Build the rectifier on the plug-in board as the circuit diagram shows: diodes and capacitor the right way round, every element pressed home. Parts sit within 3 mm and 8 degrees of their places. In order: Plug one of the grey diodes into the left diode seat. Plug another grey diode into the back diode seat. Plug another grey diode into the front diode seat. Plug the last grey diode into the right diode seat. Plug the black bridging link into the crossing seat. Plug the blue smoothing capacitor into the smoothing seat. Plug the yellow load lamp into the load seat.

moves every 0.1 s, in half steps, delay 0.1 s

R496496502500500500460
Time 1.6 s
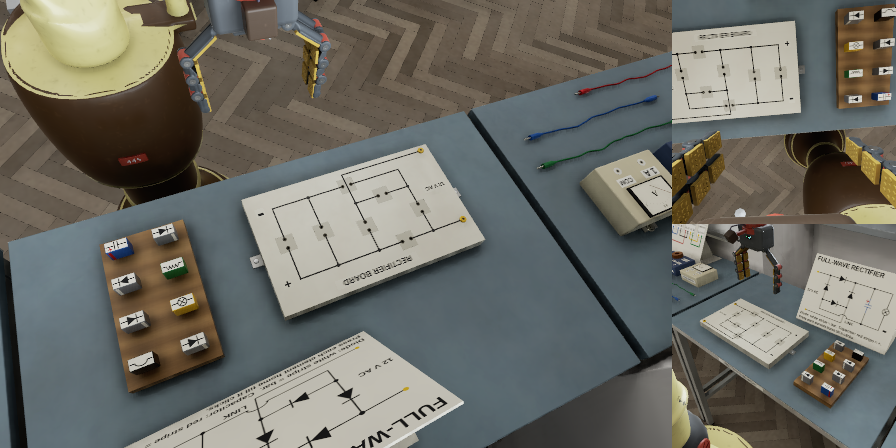C563 R485606352500600500406500465132e408507418

R495498498500498500460
R490502494500494500460
R480512483500486500500
R468524469500476500500
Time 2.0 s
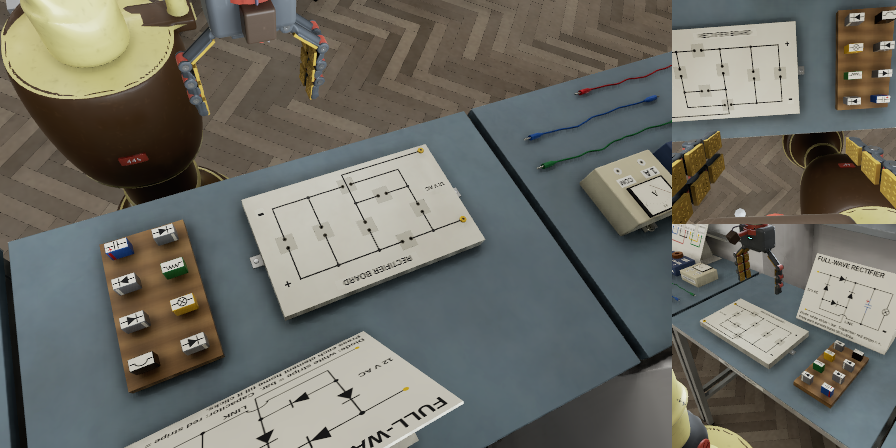C563 R484607351500600500408500460128e408507417

R457536455499464498460
R446546442499454498460
R438552435500448500460
R435554430498444501460
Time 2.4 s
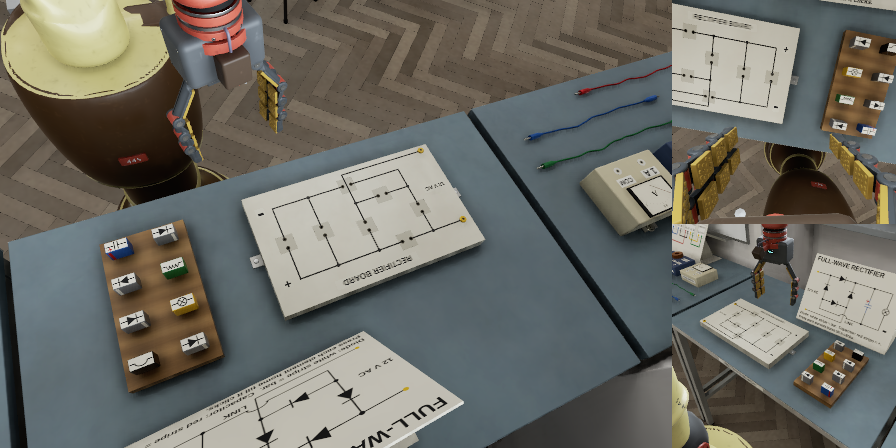C563 R474617339501600500425501434095e408509412

R434556428498442501460
R432556429497442499460
R432554429497444499462
R432556429498444501500
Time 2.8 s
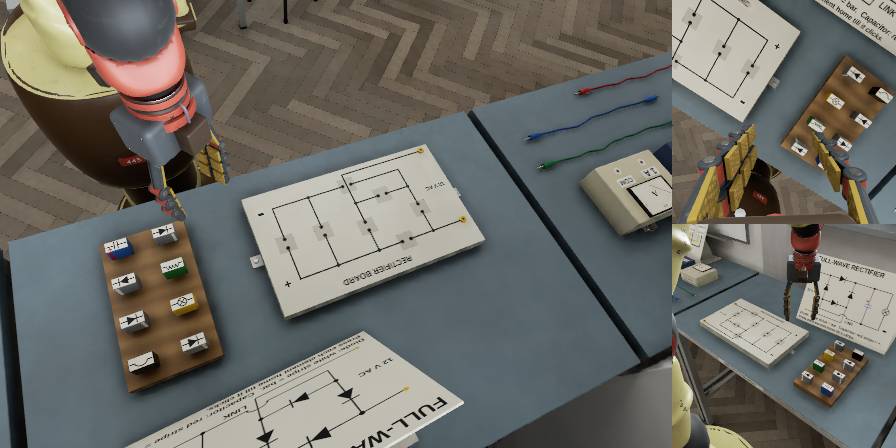C563 R460629324501600501458501409058e408512402

R434556428498442501500
R436558427498442501500
R435558430497442499500
R435560430497444499500
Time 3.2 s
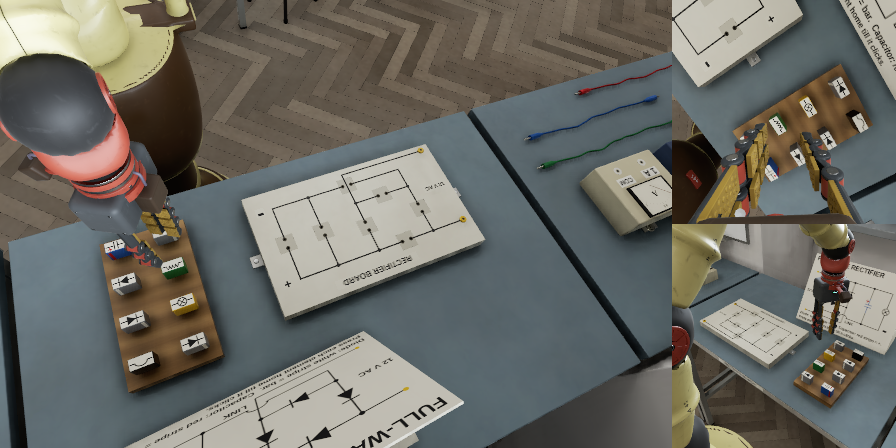C563 R447642309501600501499501400038e408518389

R438562435496448502500
R445562441496452502500
R458558454498462501500
R471550470497474499500
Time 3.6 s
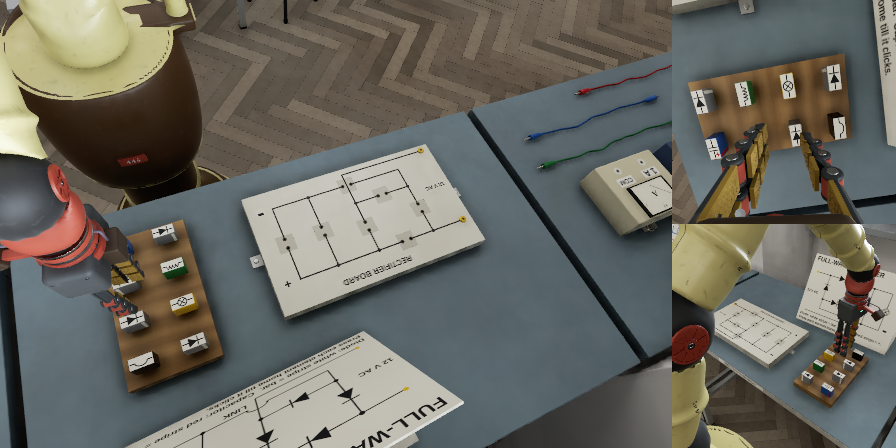C563 R436655296500600501532501405038e407525377

R483536484497486499500
R493518495
R497506499498498501500
hold
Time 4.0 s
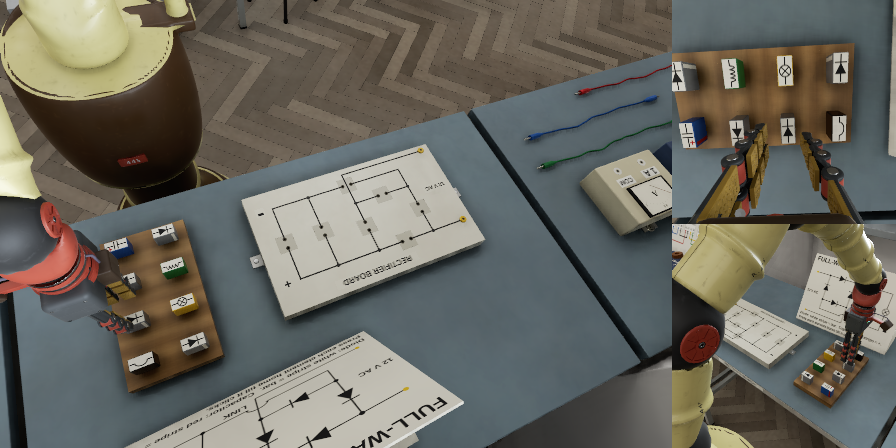C563 R434661294501600501538500408038e407528373

hold
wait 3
R497494504
hold
hold
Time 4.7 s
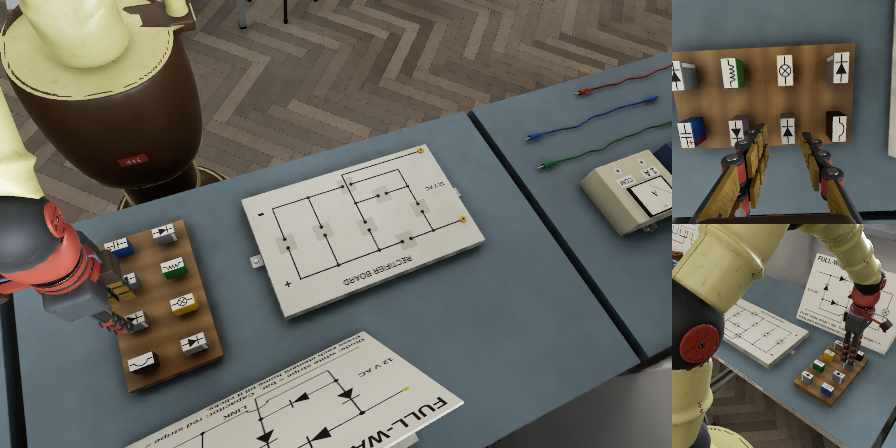C563 R434661294500600500539500408038e407528374

hold
R499502498
R503508496
R503518496
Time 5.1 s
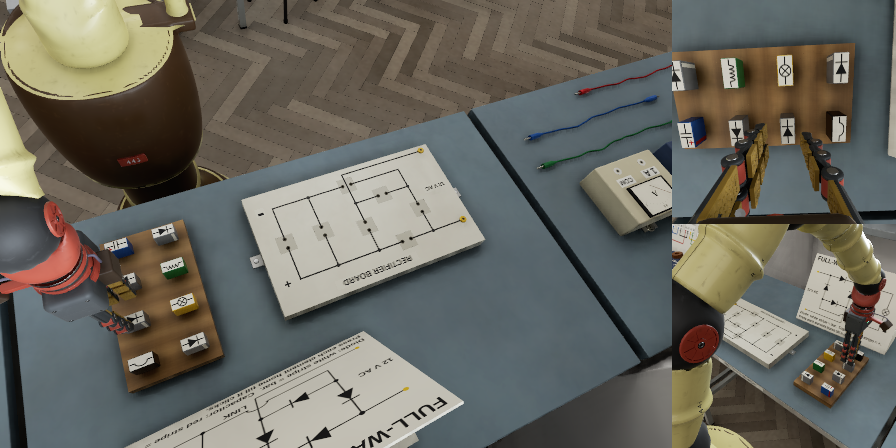C563 R434662293500600500539500408038e407529373

R503526496
R500534500
R498534501499500498462
R496526502
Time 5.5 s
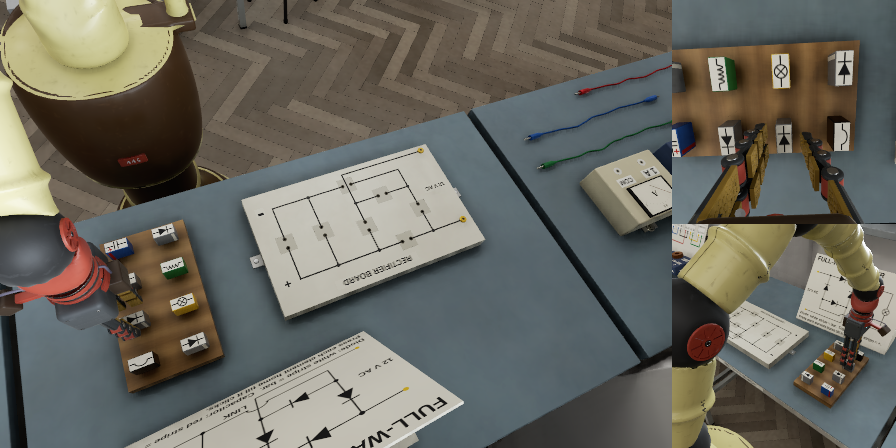C563 R435668293500600501539500408038e408531370

R496514502
R498504501498500501500
hold
hold
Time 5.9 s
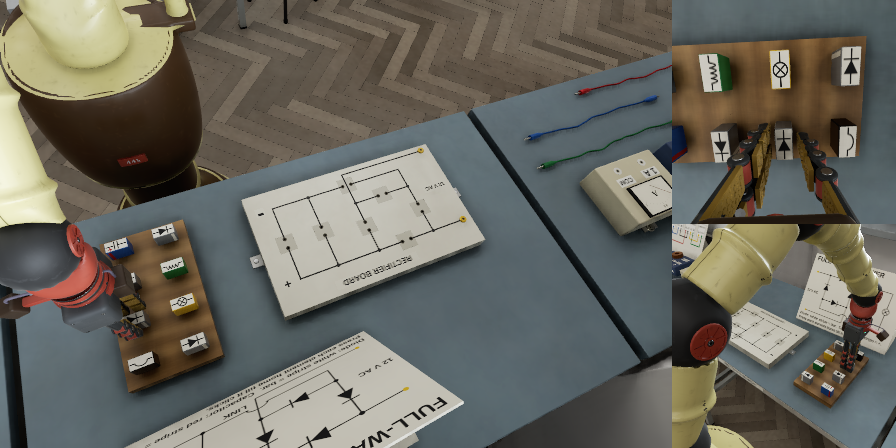C563 R434671293500600500539500408022e409533368

hold
hold
hold
R499490503
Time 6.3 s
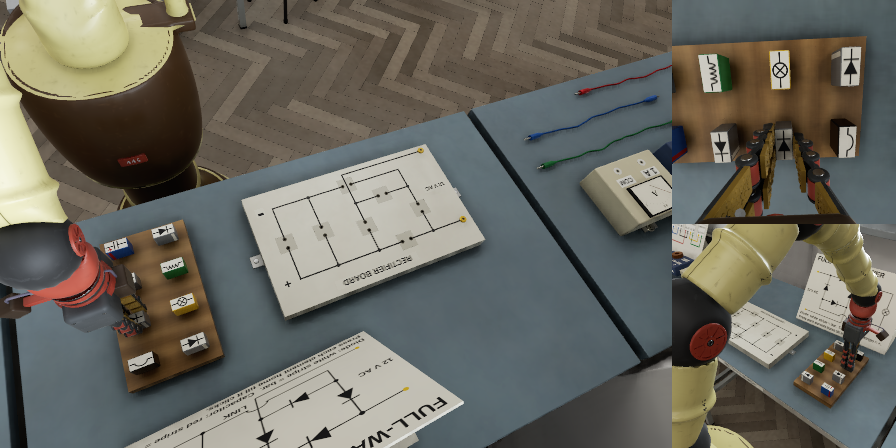C563 R435671293500600500539500408019e409533368

R499478503
R498458501
R502440504
R522428513500508500500
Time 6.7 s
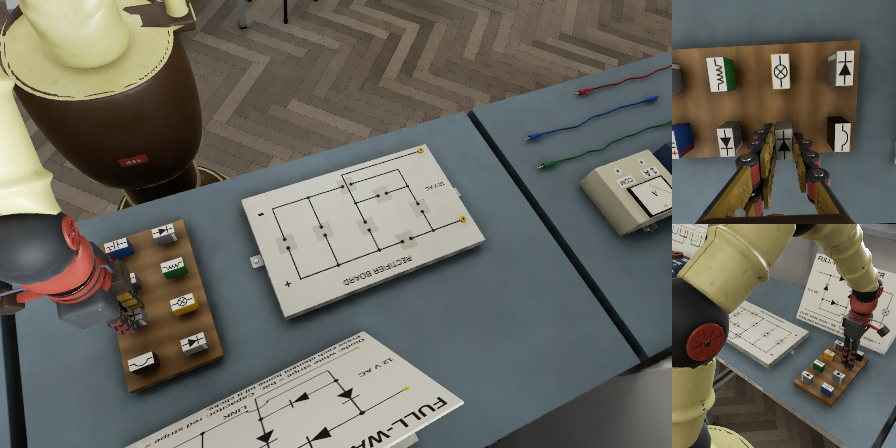C563 R435664293500600499539499408019e408530372

R548430527502518499500
R575450540501528502500
R594476548501534502500
R603494551502536499500
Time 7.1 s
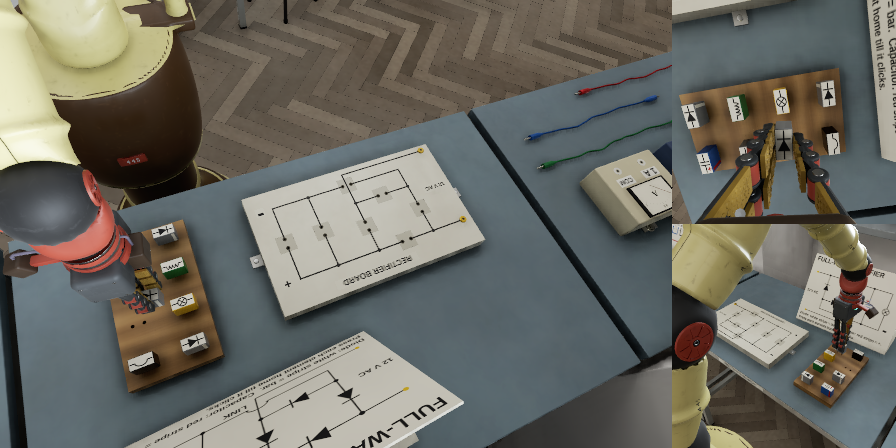C563 R449654300499600499521500402019e413525379

R603496551501538497500
R598496551501538497500
R597496554499536498500
R599496553501536497500
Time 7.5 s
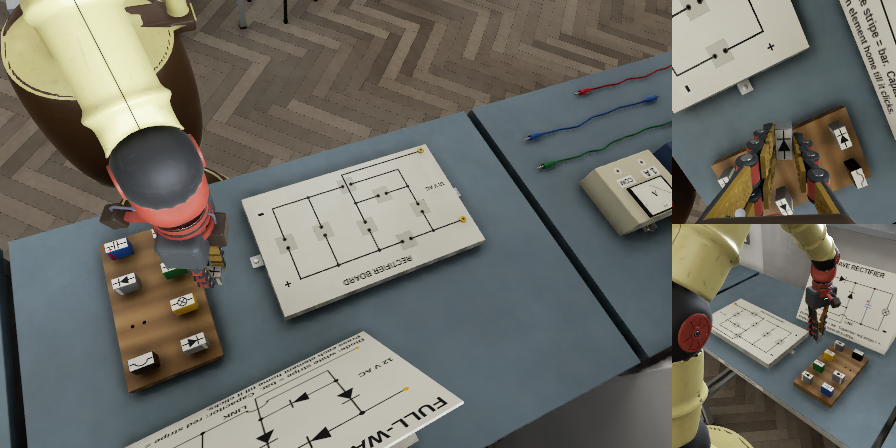C563 R471654311499600499494499400019e422526383

R601498552502538499500
R600498550502538499500
R600498550499536498500
R600494550499536498500
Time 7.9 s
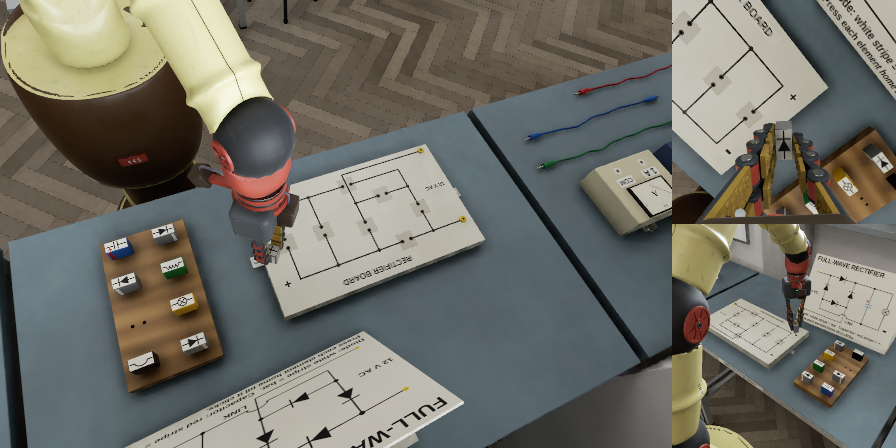C563 R493654321499600500468499405019e432528387

R599496553501536497500
R598496551501538497500
R598498551501538497500
R600496550499536498500
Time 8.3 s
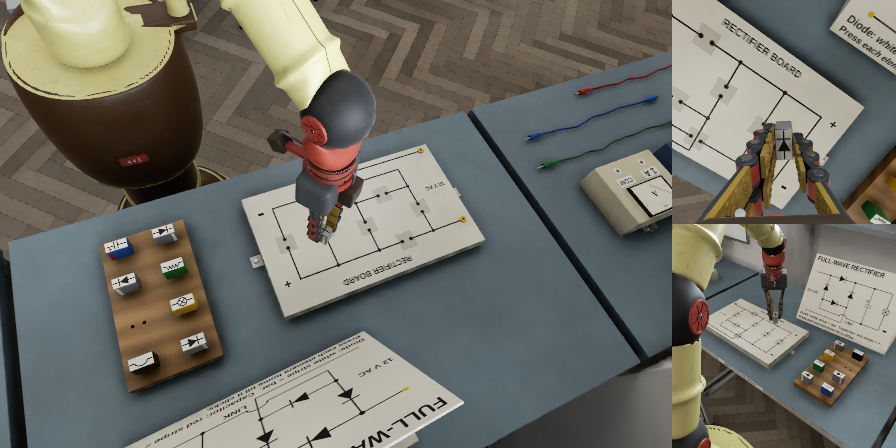C563 R512654330499600500446500416019e440531389

R601496552499536498500
R601496552501536497500
R598496551501538497500
R598496551499538498500
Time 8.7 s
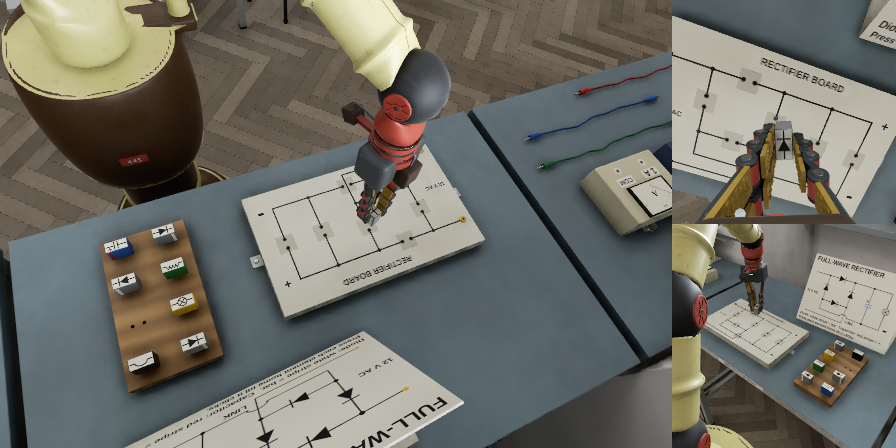C563 R534654341499600500426500433019e452538392

R598500551499536498500
R594508546501534497500
R580520542501530497500
R556530530501522497500
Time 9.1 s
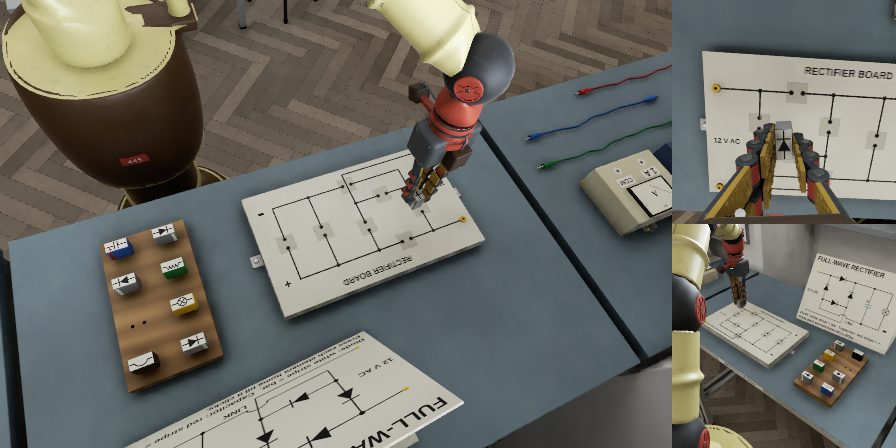C563 R554655351499600500411499454019e464547395

R530536518499512498500
R510526506
R499514503
hold
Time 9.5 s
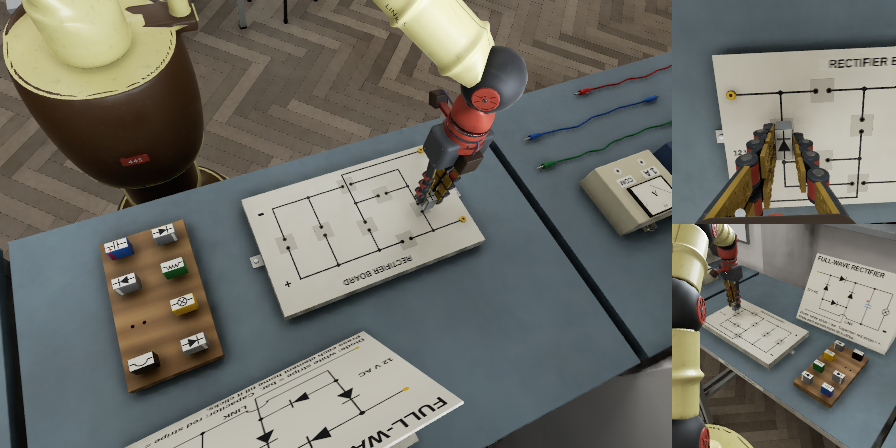C563 R561663354500600500408500461019e471555396

hold
hold
hold
R497506504
R497512508
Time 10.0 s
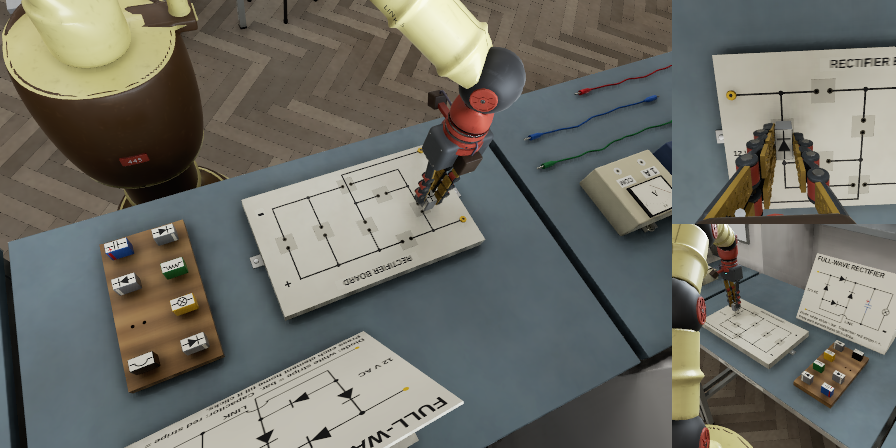C563 R561663354500600500408500461019e471555396

R497510508
hold
hold
hold
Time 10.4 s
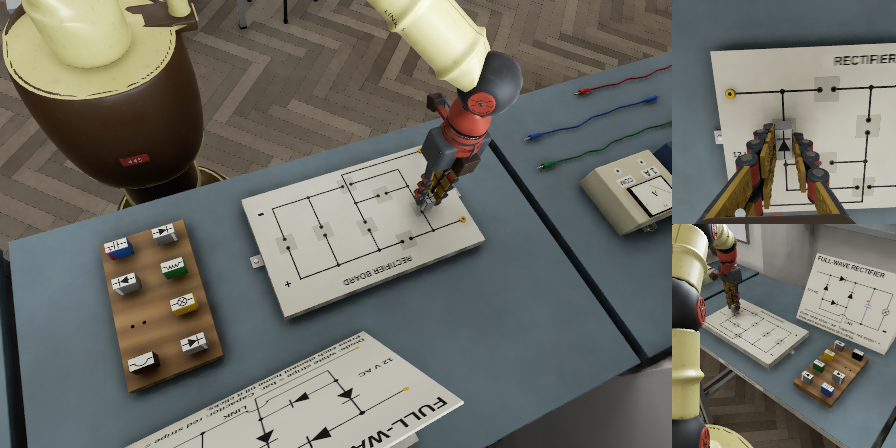C563 R561665355500600500408500461019e472555396

hold
hold
R496496500
hold
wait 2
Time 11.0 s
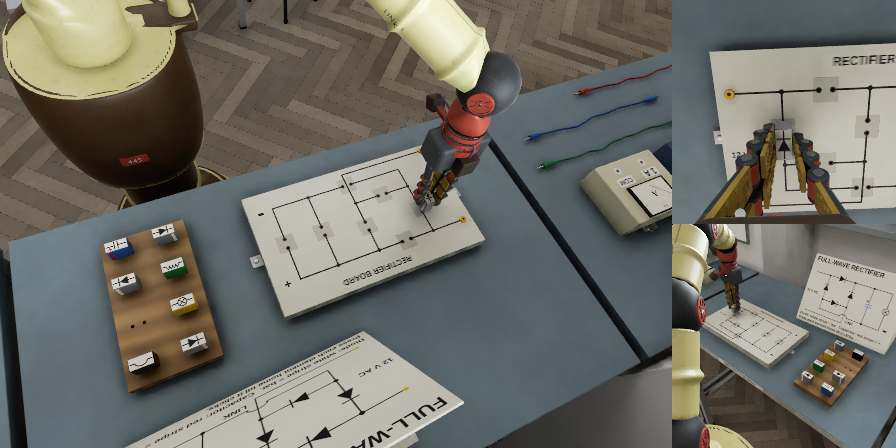C563 R561665355500600500408500461019e472555396

hold
R497498504
R497502504
R496506502
R496508502
R496508502
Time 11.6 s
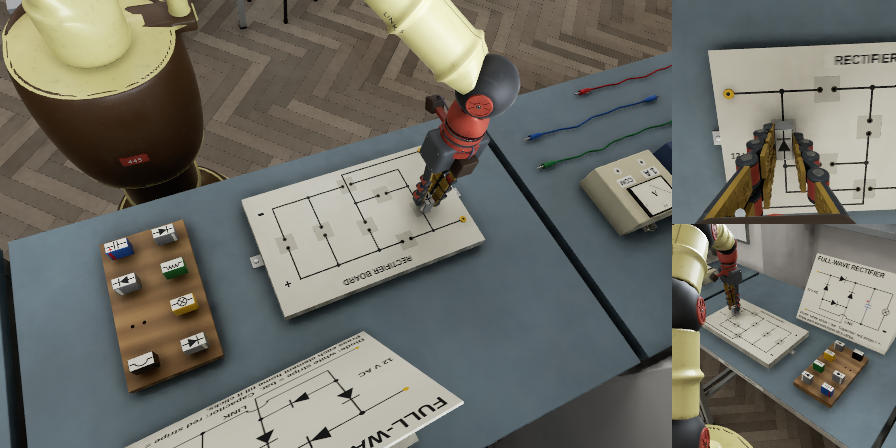C563 R561667355500600500408500461019e472556396

R496510500
R496510500
R496512500
R496512502
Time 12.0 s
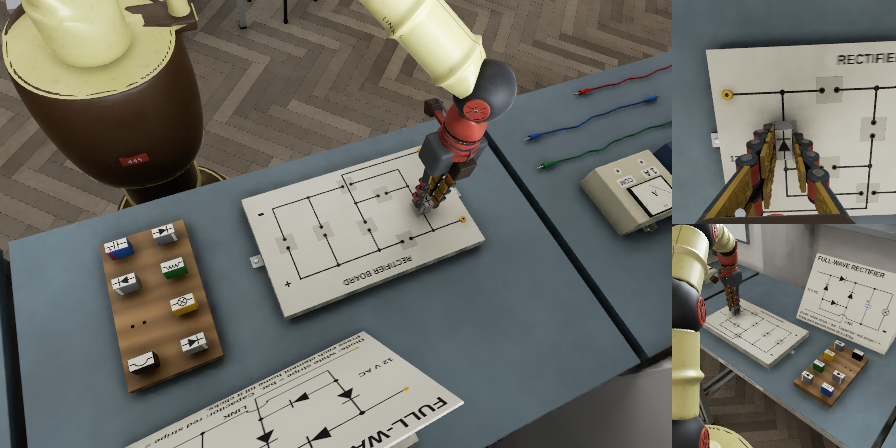C563 R561668355500600500408500461019e472557396

R496516502
R496518502
R496522500
hold
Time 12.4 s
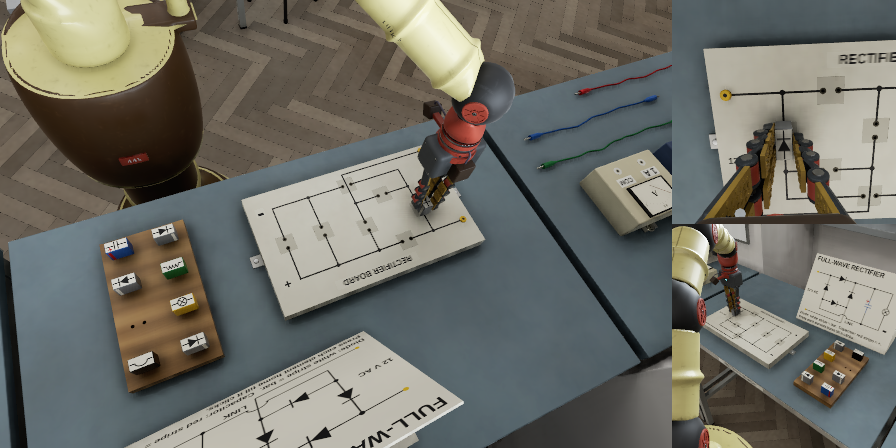C563 R561670355500600500408500461019e473558395

hold
R496506502498500501519
R496500502
R496498502500500500500
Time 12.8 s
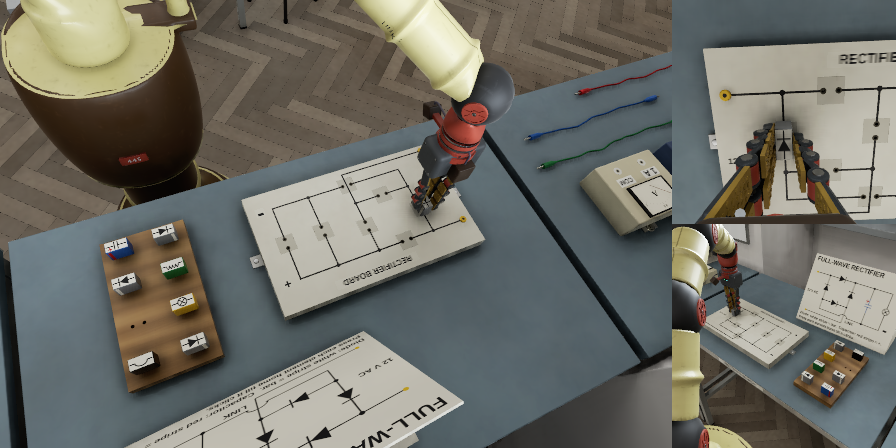C563 R561670355500600500408500461019e473558395

hold
hold
hold
hold
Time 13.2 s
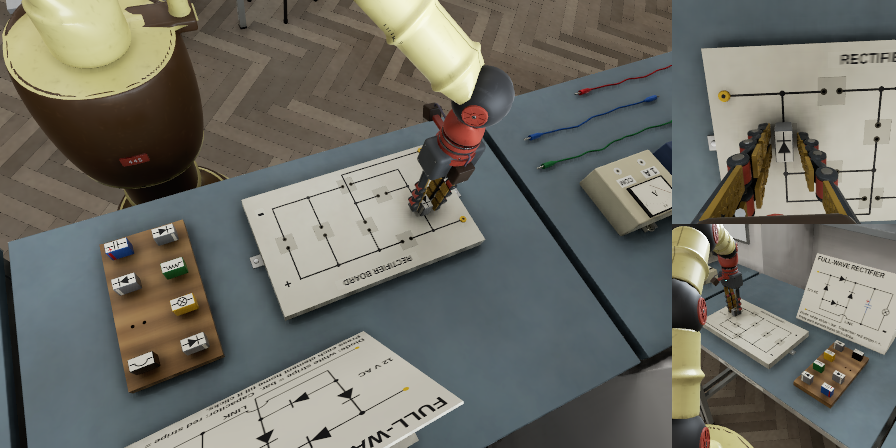C563 R561670355500600500408500461038e473558396

hold
hold
hold
R498488501
R496476500
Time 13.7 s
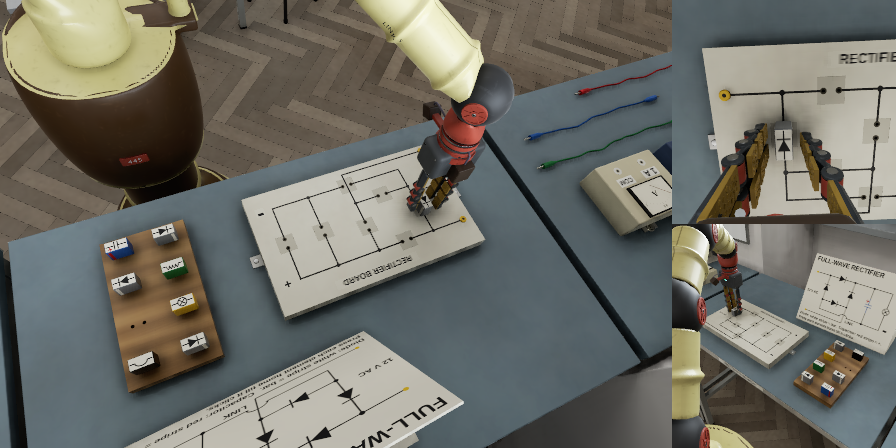C563 R561670355500600500408500461038e473557396

R490456498500502500500
R478444496500506500500
R447450484500518500500
R414468472500528500500
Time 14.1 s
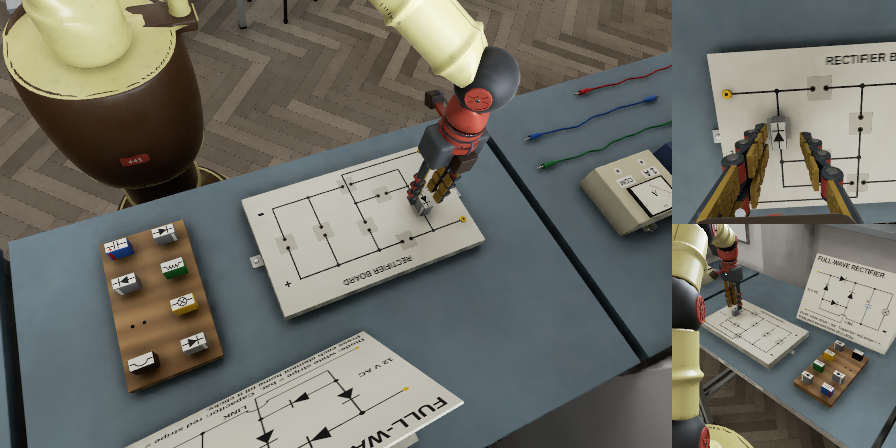C563 R556661353500600499406500466038e467550396

R391484464500536500500
R386490462500538500500
R387496464500538500500
R389498463501538502500
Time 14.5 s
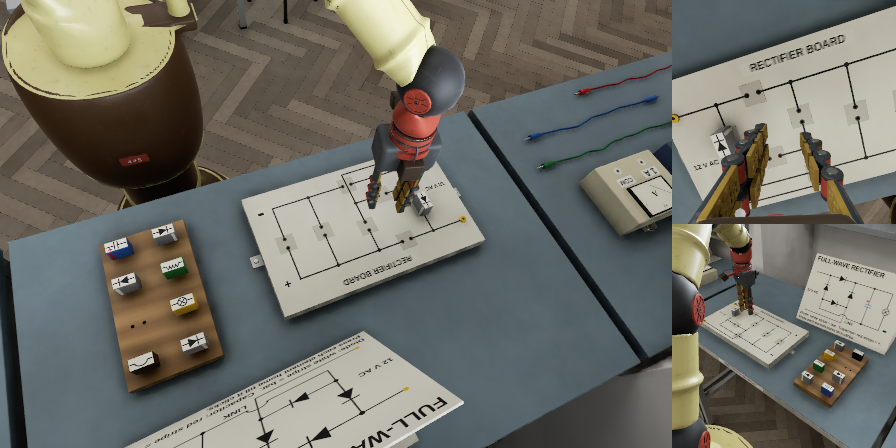C563 R534659345501600500400501492038e454538394

R387498464501538502500
R387496464499538503500
R387494464499536503500
R387494464501536502500
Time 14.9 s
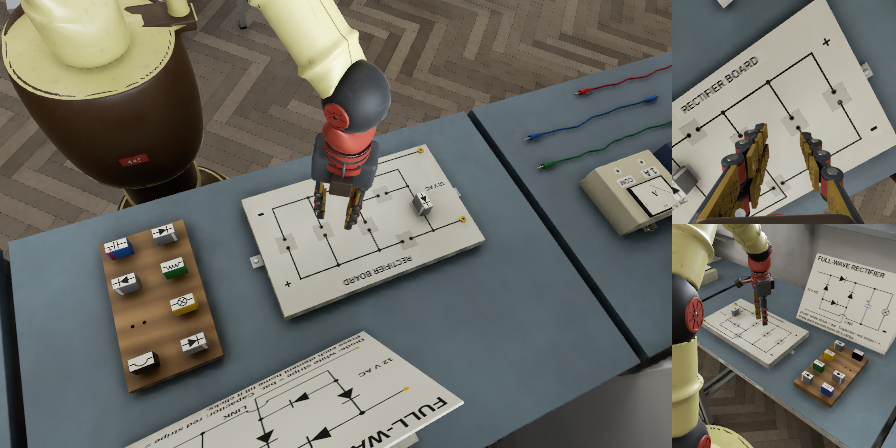C563 R510659338501600500402501520038e441531392

R387496464501538502500
R388496461499538503500
R389498463499538503500
R389496463498538501500
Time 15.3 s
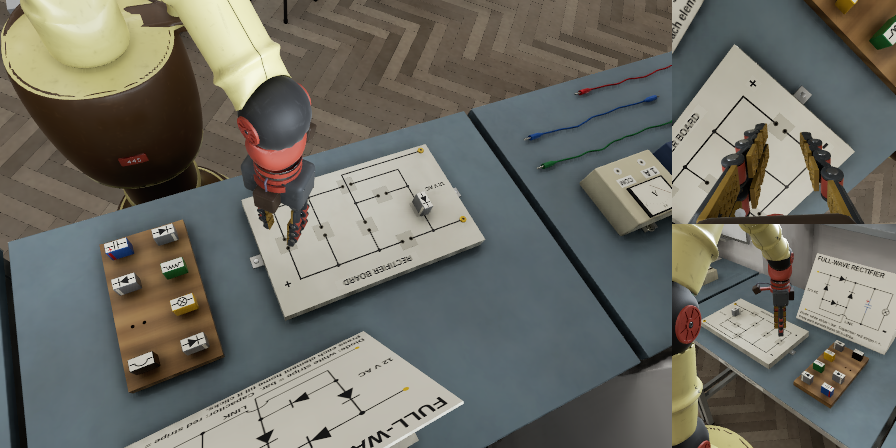C563 R490659330501600500409501542038e432527391

R387496464500538500500
R386496462501538502500
R386496462499538503500
R389496463499536503500
